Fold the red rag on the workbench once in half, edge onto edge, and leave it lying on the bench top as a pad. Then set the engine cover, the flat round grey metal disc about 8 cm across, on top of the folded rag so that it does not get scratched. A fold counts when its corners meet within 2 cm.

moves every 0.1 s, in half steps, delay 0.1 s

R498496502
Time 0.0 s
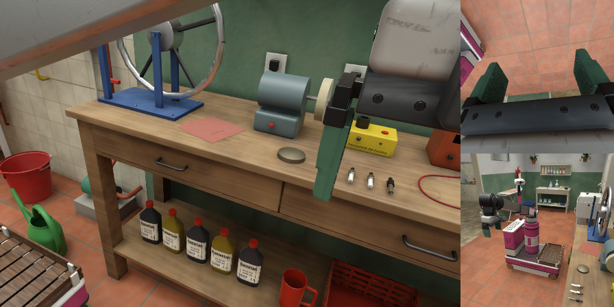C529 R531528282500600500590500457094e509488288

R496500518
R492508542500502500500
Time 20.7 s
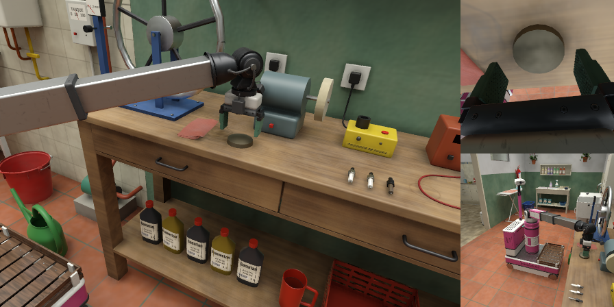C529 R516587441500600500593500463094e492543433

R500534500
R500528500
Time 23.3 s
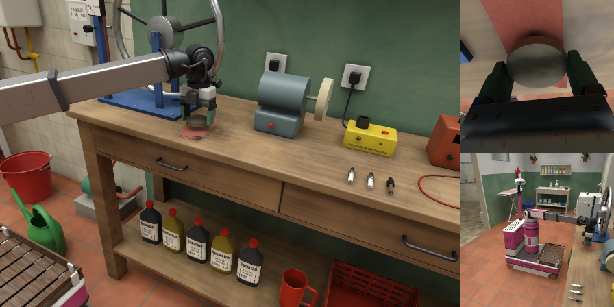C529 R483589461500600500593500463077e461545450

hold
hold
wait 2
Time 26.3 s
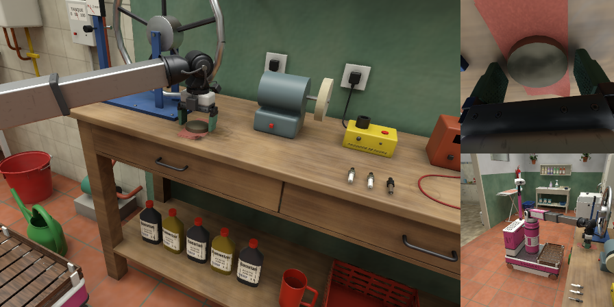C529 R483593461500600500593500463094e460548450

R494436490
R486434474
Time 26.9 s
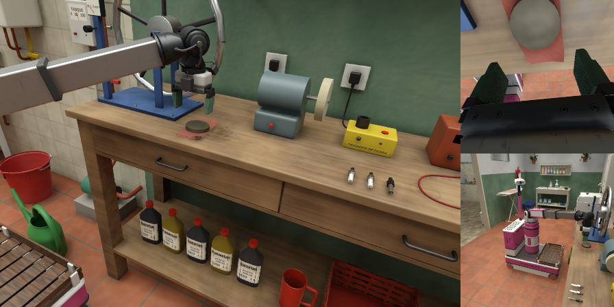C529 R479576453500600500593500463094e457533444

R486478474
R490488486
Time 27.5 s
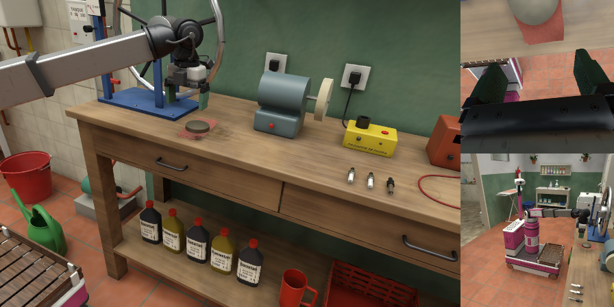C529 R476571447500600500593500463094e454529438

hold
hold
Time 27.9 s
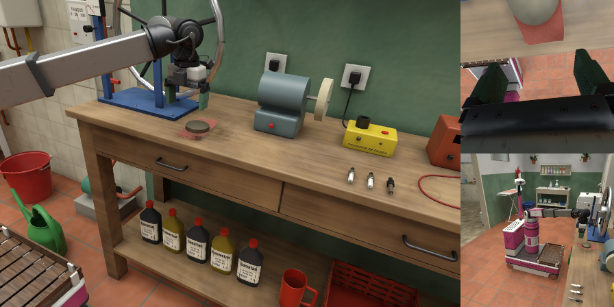C529 R476571447500600500593500463094e454529438

hold
hold
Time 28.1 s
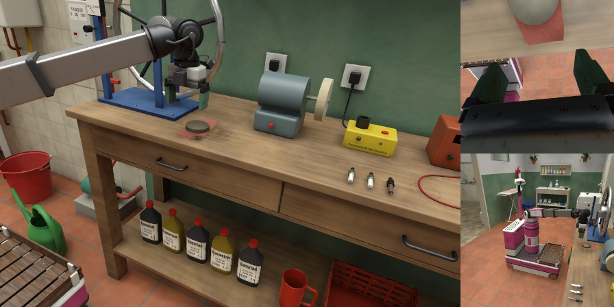C529 R476571447500600500593500463094e454529438

done
